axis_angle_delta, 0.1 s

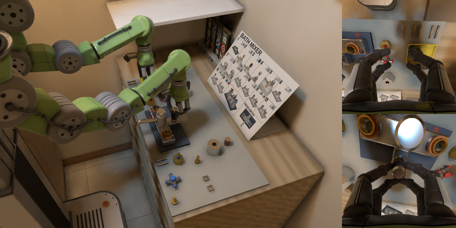R 562 57 91, 0 0 -100, -27 96 0, 24, tips 19 -20 146, 18 20 146, -18 5 142, -18 -5 142. L 487 275 125, 0 0 -100, 0 100 0, 37, tips 19 26 147, 18 -26 146, -18 -26 147, -18 26 147. Base. Camera 280 -682 896, 22 66 -72, 95 -32 0

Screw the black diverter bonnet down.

right position: 0.1 -0.9 0.1; rotation: 0.00 0.00 -1.00 28.8; gripper: 0.9; thumb: 0.0 1.4 -0.5; index: 0.0 -2.0 -0.7; middle: 0.0 -0.6 -0.3; ring: 0.0 0.6 -0.3
left position: 0.0 0.0 0.0; gripper: 3.7; thumb: 0.0 0.0 0.0; index: 0.0 0.0 0.0; middle: 0.0 0.0 0.0; ring: 0.0 0.1 0.0
base: 0.0 0.0 0.0
